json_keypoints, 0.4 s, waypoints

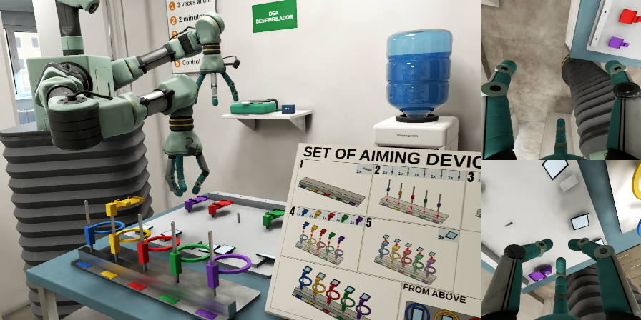R 361 -344 119, -2 -1 -100, -98 18 2, 30, tips 0 -23 147, 19 11 146, -20 12 146. L 449 64 307, 0 0 -100, 0 -100 0, 142, tips 0 82 147, 71 -41 147, -71 -41 147. Base. Camera 455 -1375 407, 4 98 -21, 100 -6 -6
{"right": {"points": [363.6, -342.9, 239.0, 385.5, -348.7, 118.5, 336.4, -339.5, 119.5], "thumb": [0.0, -23.3, 146.8], "index": [19.2, 11.0, 146.3], "middle": [-20.3, 11.8, 146.2]}, "left": {"points": [449.1, 63.7, 426.8, 448.9, -17.0, 306.6, 448.8, 145.1, 307.0], "thumb": [0.0, 82.0, 146.6], "index": [71.1, -41.0, 146.5], "middle": [-71.1, -41.0, 146.5]}, "base": [0.0, 0.0, 0.000]}

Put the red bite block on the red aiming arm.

{"right": {"points": [423.3, -257.3, 194.7, 445.0, -264.1, 74.2, 395.7, -254.9, 75.2], "index": [19.4, 11.2, 146.4], "middle": [-20.3, 11.9, 146.2]}, "left": {"points": [449.1, 63.6, 426.7, 448.9, -17.2, 306.5, 448.8, 144.9, 306.9]}}
